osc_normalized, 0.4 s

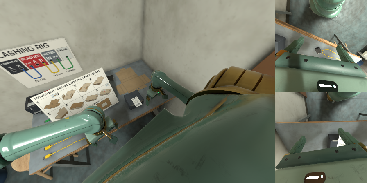R 297 -390 921, 0 0 -100, 0 100 0, 110. L 285 -18 978, 0 0 -100, 0 100 0, 110. Base. Head -42 53. Camera 82 -49 1514, 45 -40 -79, -66 -75 0

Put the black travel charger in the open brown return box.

[-0.015, 0.070, 0.004, 0.001, 0.001, 0.077, -1.00, 0.049, 0.002, 0.002, 0.001, 0.001, 0.042, -1.00, 0.000, 0.000, 0.000, 0.000, 0.000]
